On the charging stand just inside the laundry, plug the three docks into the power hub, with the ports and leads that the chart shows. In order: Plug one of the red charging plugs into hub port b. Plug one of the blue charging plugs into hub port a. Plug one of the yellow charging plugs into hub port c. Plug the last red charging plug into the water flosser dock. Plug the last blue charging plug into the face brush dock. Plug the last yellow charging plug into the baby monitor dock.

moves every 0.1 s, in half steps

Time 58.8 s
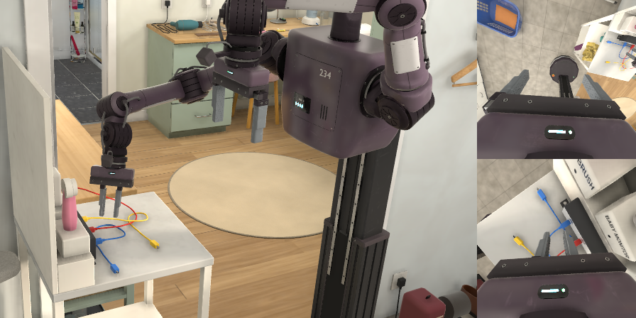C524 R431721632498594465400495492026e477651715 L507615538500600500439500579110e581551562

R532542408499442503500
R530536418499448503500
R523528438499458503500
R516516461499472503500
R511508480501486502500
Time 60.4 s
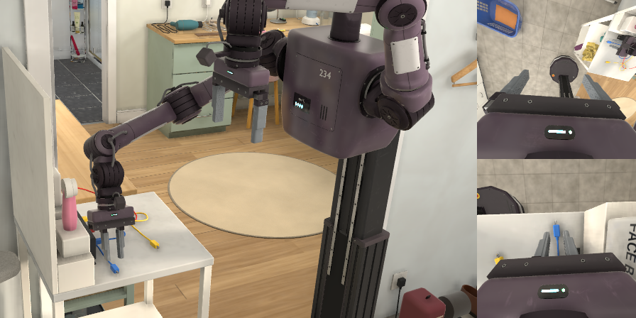C524 R438738609513594468415494447026e473656689 L508615538500600500439500579110e581551562

R507528491
R504516494499498503500
R504508498
R504502500500500500500
hold
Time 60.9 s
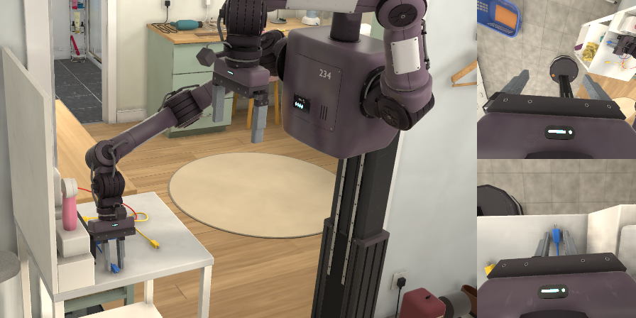C524 R438743607513594468416493447026e474658686 L508615538500600500439500579110e581551562

hold
R503498501500500500474
hold
hold
hold
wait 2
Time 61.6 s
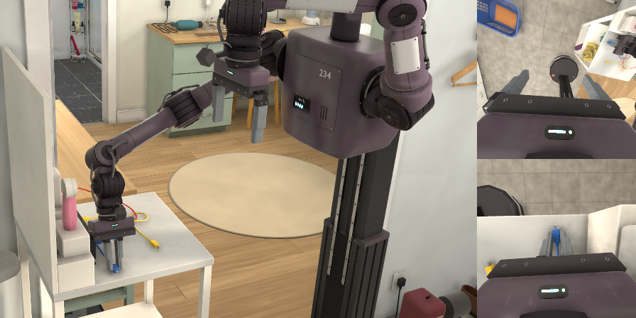C524 R438743607513594468416493447014e474658686 L508615538500600500439500579110e581551562

hold
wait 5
R502490506
R501480508500502500500
R501466513500512500500
R501452517500526500500
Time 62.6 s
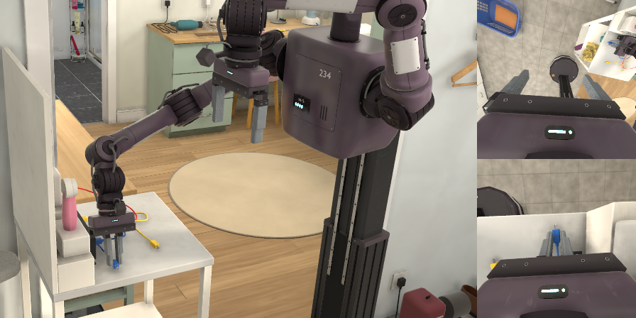C524 R438739609511594467414493450014e474657690 L508615538500600500439500579110e581551562

R507440521499548498500
R513434521500568496500
R518432521500582496500
R517434519500590496500
R503446512498594496500
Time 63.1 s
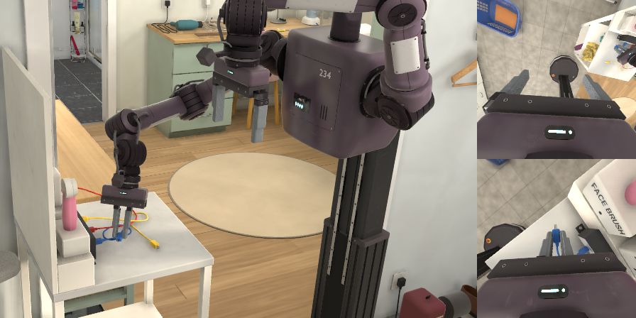C524 R441721615491594466401496514014e478659705 L508615539500600500439500579110e581551562

R486460502498596496500e496500484
R466478491498592494500e485496461
R451494482497584497500e486502443
R455508482497566499500
R465512484497546499500
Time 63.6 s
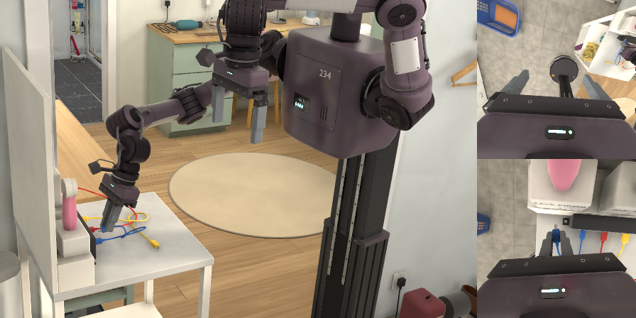C524 R432716613472594479438499578014e477660696 L507615538500600500439500579110e581551562

R479512492500524500500
R492508497500510500500
R499502498
hold
hold
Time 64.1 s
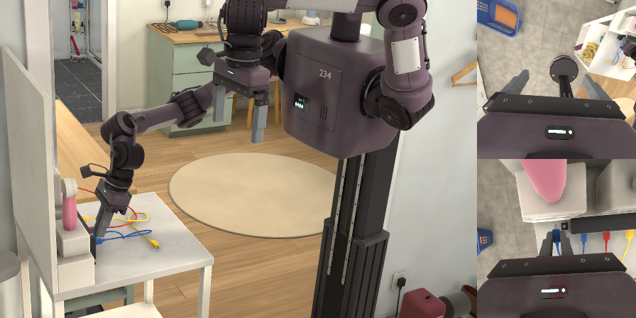C524 R427719611470594483452500588014e476660693 L508615538500600500439500579110e581551562

hold
R500498500
R497498499
R497498497500502500500
R496498495
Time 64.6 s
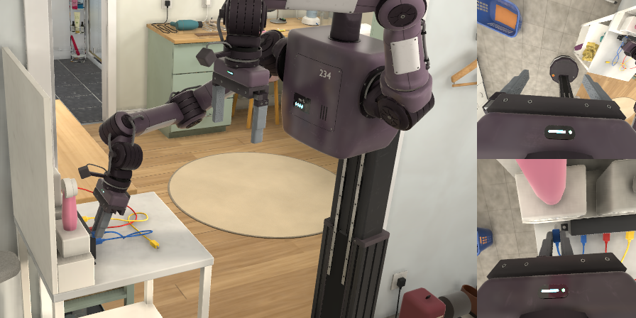C524 R426719610470594483452500588014e476660692 L508615538500600500439500579110e581551562

R494498496
R494498496
R494498496
R494498496
R494496496
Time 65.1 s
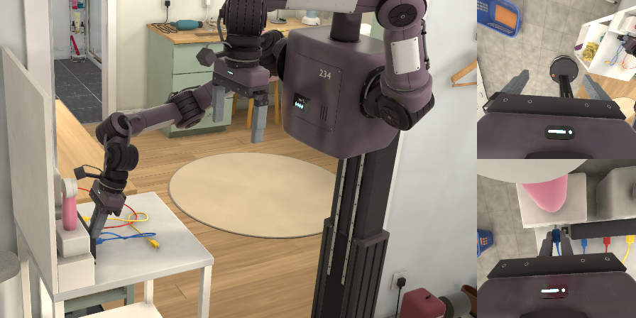C524 R424719609470594483452500588014e476659690 L508615538500600500439500579110e581551562

R491496495
R491496493499500503500
R489496494
R486496493
R483496492
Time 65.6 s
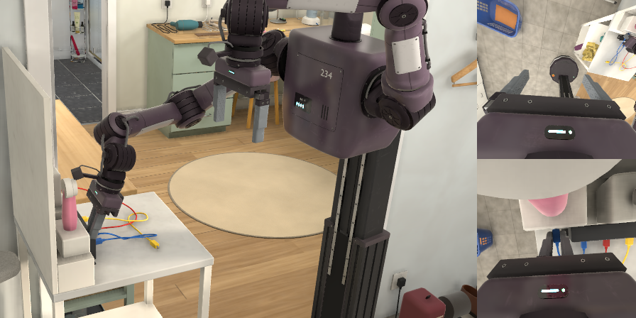C524 R423719608470594484452500588014e475659688 L508615538500600500439500579110e580551562

R485496491
R500498500500500500500
R500498500499500503500
R500498500499500503500
hold
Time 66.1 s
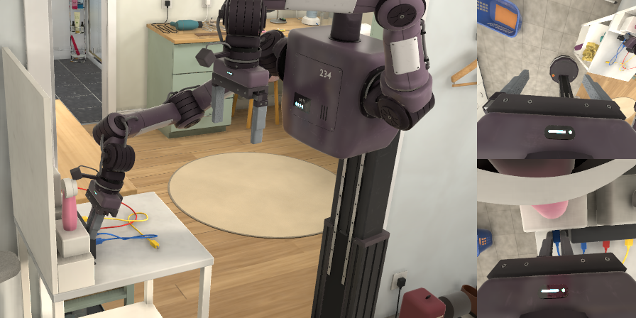C524 R422720608470594484452500588014e475659688 L507615538500600500439500579110e580551562

hold
hold
R503496501
R505496502
hold
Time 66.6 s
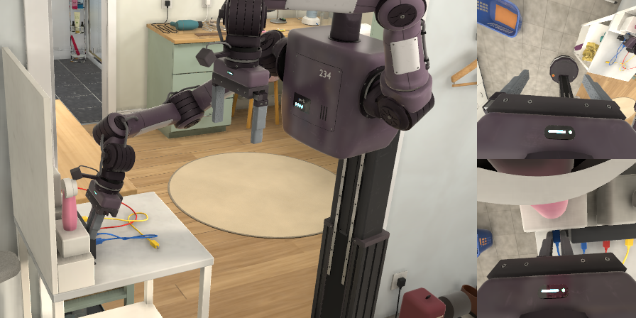C524 R422720608470594484452500588014e475659689 L507615538500600500439500579110e581551562

hold
hold
R505496502498502501514
hold
R505496502500500500500
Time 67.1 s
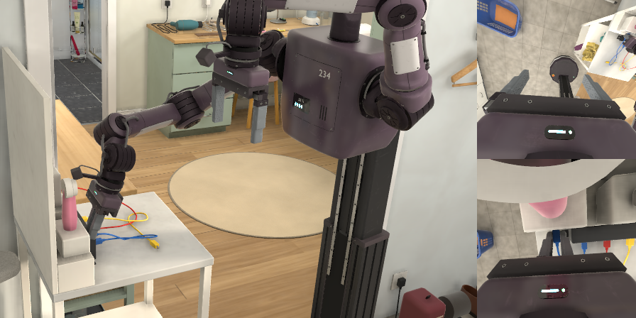C524 R422720608469594483453500588014e475659689 L507615538500600500439500579110e581551562

hold
hold
hold
R503496503
R505488502
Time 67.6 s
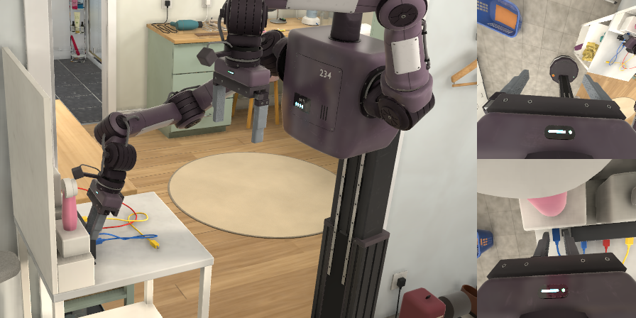C524 R423719608470594483452500588028e475659689 L508615538500600500439500579110e581551562

R511476506500496500500
R518466512501490502503
R530466524501476502500
R542472537500458500500e488474559
R554486551502438499500e486454589
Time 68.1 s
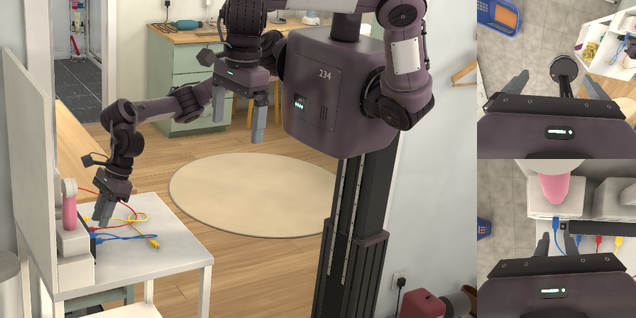C524 R429712613472594478437500577031e474656698 L508615538500600500439500579110e581551562

R564504564501420497495e501456600
R568520569501408497500
R565532566500406500500
R563542560500406500505
R559552557499406498500
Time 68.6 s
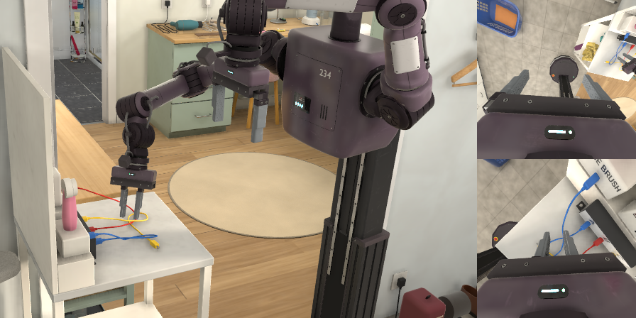C524 R444717630495594466401499513026e477646722 L508615539500600500439500579110e581551562

R556554554499412498500
R550550551500420500500
R541542541501436502500
R527526528501458502500
R518514516502476499500
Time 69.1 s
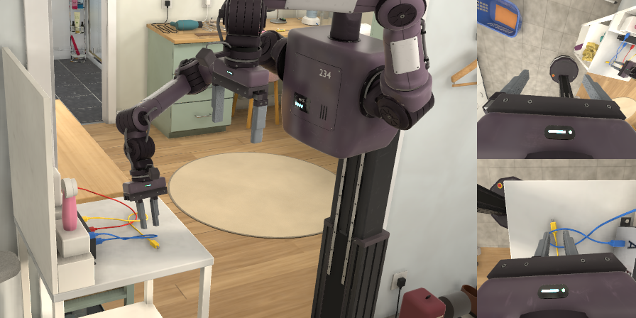C524 R457731643520594472419499441026e478645725 L507615538500600500439500579110e581551562

R507504506500490500500
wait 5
R504498498
hold
R504498498
hold
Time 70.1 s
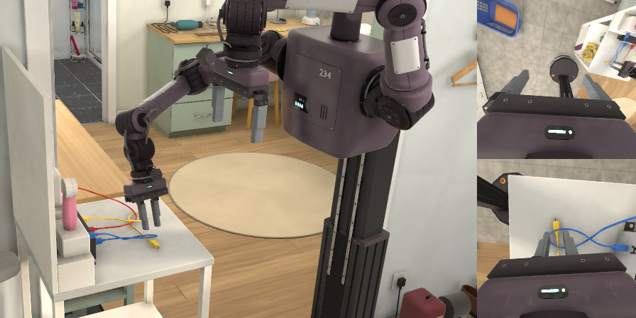C524 R458731644521594473422500438026e478645724 L508615538500600500439500579110e581551562

hold
R513502486
R525506472
R526512469
R522518475
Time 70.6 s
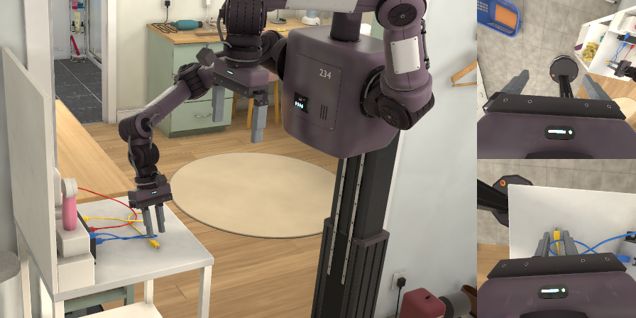C524 R462734638521594473422500438026e478648722 L508615538500600500439500579110e581551562

R513526486
R506530498
R499530507
R495526513
R493518514
